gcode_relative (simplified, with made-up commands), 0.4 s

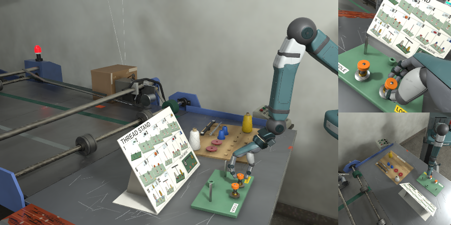R 518 -15 69, 16 28 -95, 88 -48 0, 24, tips 13 28 124, 26 68 126, 6 67 125. Base. Camera 1010 1163 757, -17 -93 -32, -98 18 -2

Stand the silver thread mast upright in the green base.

G91 G1 X-0.1 Y-0.6 Z3.1 A0.0 B0.0 C0.0 S37.4
M100 (thumb) 0.8 -4.6 0.0
M100 (index) -1.2 2.6 -0.2
M100 (middle) 0.2 3.0 0.0
